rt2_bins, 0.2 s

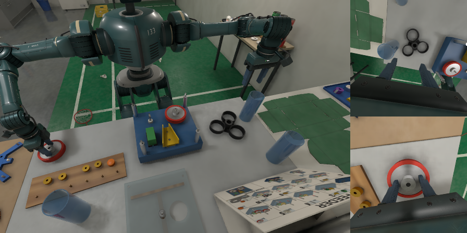R 289 -509 32, 0 0 -100, -100 -5 0, 52. L 417 412 292, 0 0 -100, -7 -100 0, 60. Base. Camera 826 -76 693, -62 22 -76, 32 95 1

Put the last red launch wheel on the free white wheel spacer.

0 128 128 128 129 128 128 135 128 128 128 128 128 128 117 128 128 128
